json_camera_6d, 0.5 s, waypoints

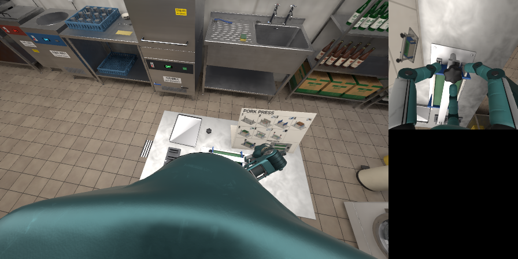R 337 174 730, -1 49 87, -48 76 -43, 54, tips 0 -36 152, 30 17 152, -30 18 153. Base. Camera 865, 0 -48 -88
{"arm": {"position": [0.337, 0.174, 0.730], "rotation": [0.876, 0.426, -0.225, -0.482, 0.763, -0.430], "gripper": 0.054, "thumb": [0.000, -0.036, 0.152], "index": [0.030, 0.017, 0.152], "middle": [-0.030, 0.018, 0.153]}, "base": [0.000, 0.000, 0.000]}

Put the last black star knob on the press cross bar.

{"arm": {"position": [0.337, 0.169, 0.720], "rotation": [0.876, 0.426, -0.225, -0.482, 0.763, -0.430], "gripper": 0.064, "thumb": [0.000, -0.040, 0.152], "index": [0.035, 0.020, 0.152], "middle": [-0.035, 0.020, 0.152]}, "base": [0.000, 0.000, 0.000]}
